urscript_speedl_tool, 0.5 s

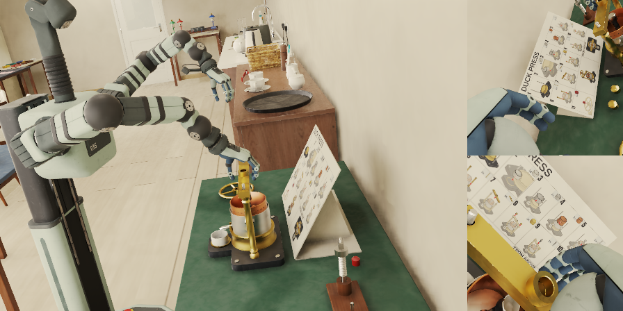R -53 519 1232, 0 99 12, 100 0 0, 49, tips 12 8 104, 17 70 106, 4 70 105, -11 71 102. L -100 377 1649, 0 100 0, -78 0 62, 39, tips 12 -14 104, 20 -65 106, 5 -65 105, -9 -34 56. Base. Camera 759, -5 34 94, 99 15 0

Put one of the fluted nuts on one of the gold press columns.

speedl(in_tool([0.009, -0.001, -0.073, 0.00, 0.00, 0.00]), a=5) # right
rq_move(101) # right
set_thumb([0.000, 0.000, 0.000]) # right
set_index([0.000, 0.000, 0.000]) # right
set_middle([0.000, 0.000, 0.000]) # right
set_ring([0.000, 0.000, 0.000]) # right
speedl(in_tool([0.000, 0.000, 0.000, 0.00, 0.00, 0.00]), a=5) # left
rq_move(133) # left
set_thumb([0.000, 0.000, 0.000]) # left
set_index([0.000, 0.000, 0.000]) # left
set_middle([0.000, 0.000, 0.000]) # left
set_ring([0.000, 0.000, 0.000]) # left
set_base([0.000, 0.000, 0.000])
